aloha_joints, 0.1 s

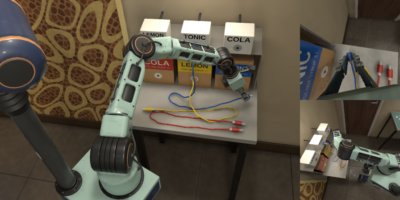R joints -27 72 -58 82 65 37 0, 693 -146 885, 31 -29 -91, -69 -73 0, 19. Torso joints 418. Base. Camera -242 -425 1960, 49 44 -75, 58 -81 -10
[-0.468, 1.257, -1.005, 1.427, 1.138, 0.654, -0.005, 0.14, 0.418, 0.000, 0.000, 0.000]

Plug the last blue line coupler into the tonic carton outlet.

[-0.474, 1.217, -1.004, 1.456, 1.123, 0.656, -0.061, 0.00, 0.418, 0.000, 0.000, 0.000]
